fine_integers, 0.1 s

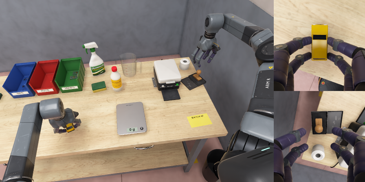R 434 -854 170, 0 0 -100, 40 92 0, 59, tips 22 -39 176, 22 39 176, -22 39 176, -22 -39 176. L 808 -44 82, 29 -13 -95, -42 -91 -1, 30, tips 22 25 175, 22 -25 175, -22 -27 175, -22 28 175. Camera 183 89 893, 44 -50 -74, -78 -62 -4
43450,-85353,17042,-6377,-30742,27,5931,2211,-3927,17558,2211,3924,17601,-2211,3891,17612,-2211,-3939,17560,80805,-4377,8163,29681,-6594,4814,2996,2211,2455,17464,2211,-2461,17460,-2211,-2744,17534,-2211,2829,17548

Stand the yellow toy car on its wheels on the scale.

43472,-85382,17006,-6375,-30748,29,5963,2211,-3855,17624,2211,3910,17608,-2211,3930,17618,-2211,-3877,17621,77476,-8779,8536,29664,-6611,4728,1509,2211,1646,17198,2211,-1258,17059,-2211,-1083,16963,-2211,1085,16962
